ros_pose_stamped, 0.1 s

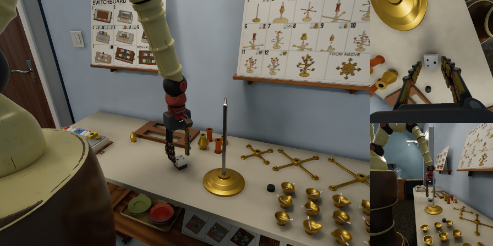R 505 -204 65, 0 1 -100, -75 66 1, 57. Base. Camera -246 -476 593, 85 28 -45, 28 -96 -5
pose: {position: {x: 0.5045, y: -0.2042, z: 0.0652}, orientation: {x: -0.414, y: 0.910, z: 0.003, w: 0.000}}
gripper: {position: 0.0572}
base: {forward: 0.0000, left: 0.0000, turn_left: 0.000}

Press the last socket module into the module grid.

pose: {position: {x: 0.5052, y: -0.2042, z: 0.0512}, orientation: {x: -0.418, y: 0.909, z: -0.001, w: 0.000}}
